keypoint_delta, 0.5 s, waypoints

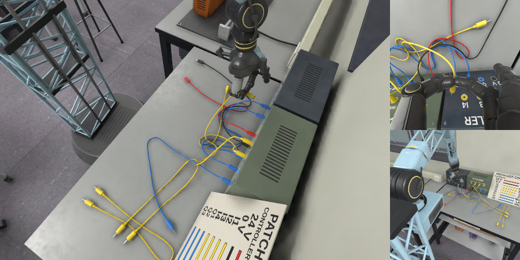R 193 575 455, 21 96 -16, 62 -1 78, 0, tips 0 -12 159, 30 95 176, 0 7 161, -30 95 176. Camera 712, 2 89 46, 100 -3 0

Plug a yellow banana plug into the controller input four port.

R533520486515499508507500514t500515490i500499500m500477483
